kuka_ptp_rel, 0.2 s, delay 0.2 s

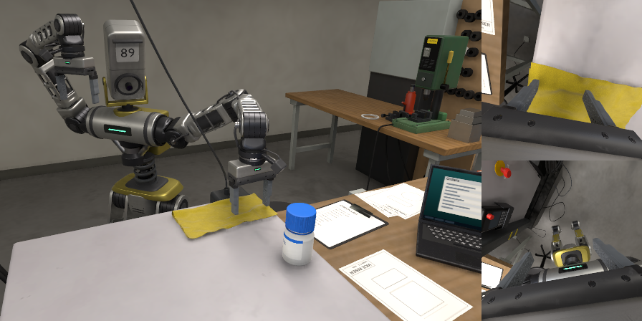R joints 156 8 -102 76 -26 105 -111, 280 6 229, 0 0 -100, 0 -100 0, 110. L joints -21 122 8 58 -57 92 26, 385 602 32, 0 0 -100, 76 -65 0, 82. Torso joints 443. Camera 1149 833 473, -88 -30 -37, -33 94 2

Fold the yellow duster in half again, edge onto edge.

L: PTP_REL {A1 10.88, A2 -3.04, A3 -6.94, A4 4.39, A5 -3.62, A6 1.09, A7 0.56}
L: GRIP(43.5)
